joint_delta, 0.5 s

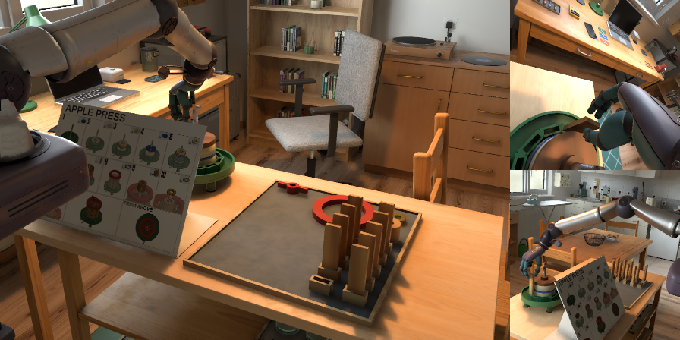R joints 8 79 32 41 4 44 -70, 759 139 168, 2 0 -100, 49 87 1, 24, tips 15 27 125, 24 67 126, 6 66 125, -10 40 66, -21 39 59. Torso joints 841. Base. Camera -425 -663 651, 82 39 -41, 43 -90 1

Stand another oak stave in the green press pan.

R542382494572509530551500t500500500i500500500m500501500r500500500l500500500 B500500500
